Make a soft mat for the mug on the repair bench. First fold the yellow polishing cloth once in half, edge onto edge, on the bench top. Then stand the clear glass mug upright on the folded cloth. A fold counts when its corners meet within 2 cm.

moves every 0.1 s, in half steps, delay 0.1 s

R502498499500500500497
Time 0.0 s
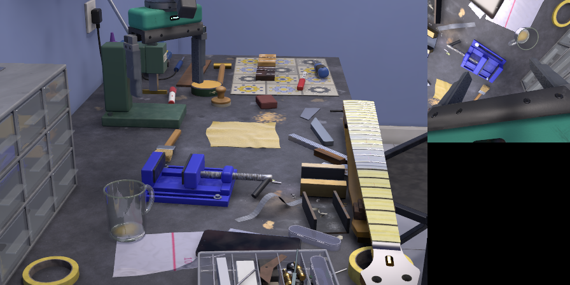C521 R480571500500600500422500437110e530475486

R505500509500498500500
R512504523500496500492
R523512545500492500500
R534518564500486500493
R540522581500484500500
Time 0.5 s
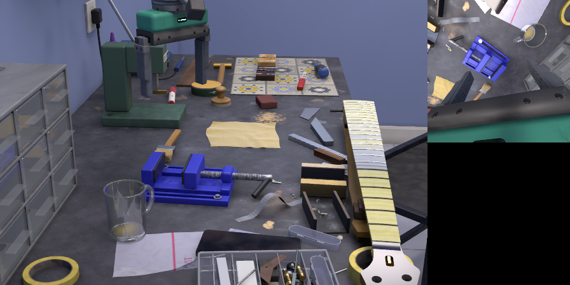C521 R484574509500600499426500433095e533476492

R544522591500482500494
R545524592501482502500
R546526594503480501493
R547528593502480499500
R546528591502482499493
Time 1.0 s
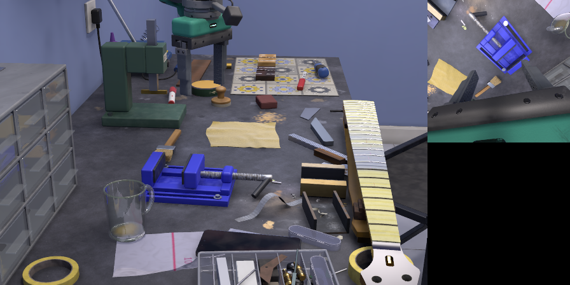C521 R495580531500600500437499422082e538479507

R547526593500482500500
R546526591500482500494
R547528593502482499500
R545528592503482501493
R543526593503482501500
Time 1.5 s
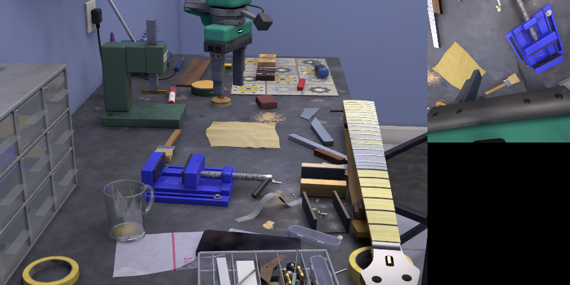C521 R508589558500600499453499412062e547487530

R547526596503480501493
R546528591502480499500
R547528593502482499494
R544528595503482501500
R546528594503482501493
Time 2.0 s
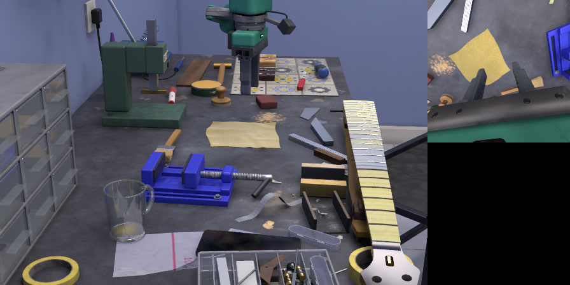C521 R519596581500600499467499406049e552496543

R543532593503482501500
R543536589503480501493
R541548583503480501500
R535562572503480501495
R527570556502482499500
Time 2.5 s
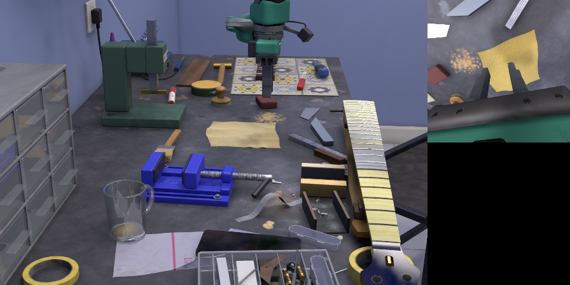C521 R531607605500600499485499401030e557511557

R518570541503484501500
R513562525503488501500
R507544515503492501500
R501524506
R498506501503498501497
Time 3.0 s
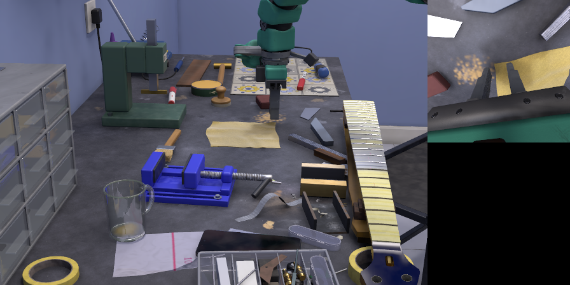C521 R535623613500600499496499400030e558528565

R499496498501498502497
hold
hold
hold
hold
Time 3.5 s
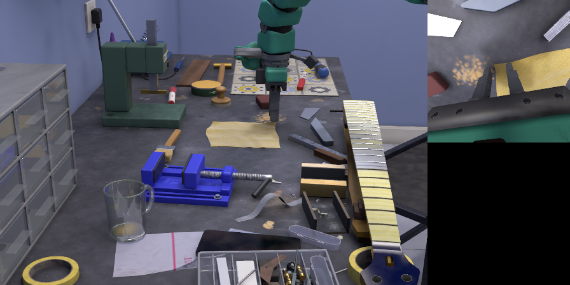C521 R535623613500600500497500400027e558529565

hold
hold
R500494500
R502494499
hold
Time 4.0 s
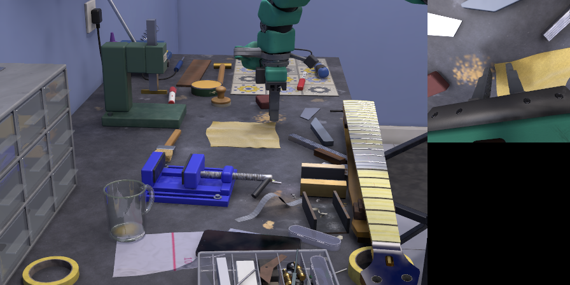C521 R534623613500600500497500400027e558529565

hold
hold
R500498500
R499502503
R499506503502500499500
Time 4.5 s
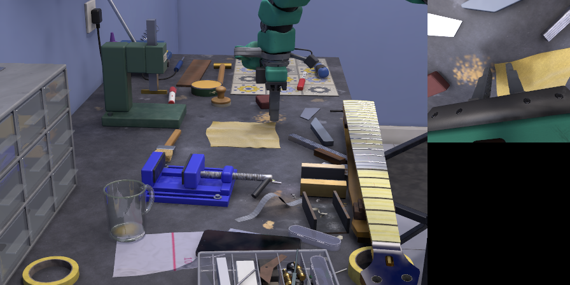C521 R535623613500600500497500400027e558529565

R499506503
R498504501
R499506503
R499508503
R501508502
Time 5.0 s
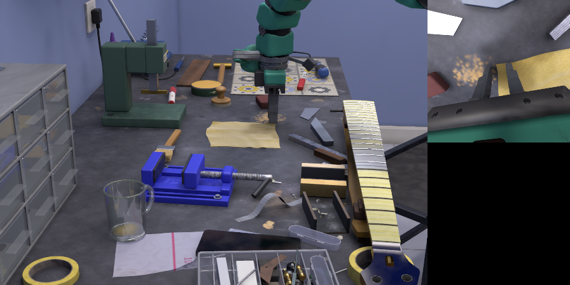C521 R534625615500600500497500400027e557532566

R502508499
R501508497
R502510499
R502510499
R502498499
